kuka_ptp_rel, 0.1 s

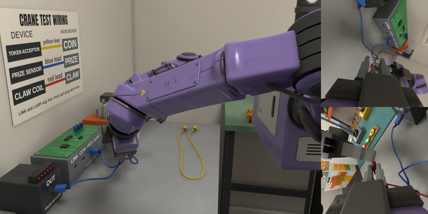R joints 94 22 84 89 -41 -42 19, 505 140 119, -1 83 -55, 63 -42 -65, 12. L joints 147 51 25 110 -11 -40 41, 529 172 129, 28 -64 -71, 28 -65 70, 29. Torso joints 681. Base. Camera 378 843 433, 6 -96 -28, -100 -7 0

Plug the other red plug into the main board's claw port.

R: GRIP(0.0)
L: PTP_REL {A1 1.27, A2 0.71, A3 -0.64, A4 0.04, A5 0.15, A6 -1.25, A7 0.39}
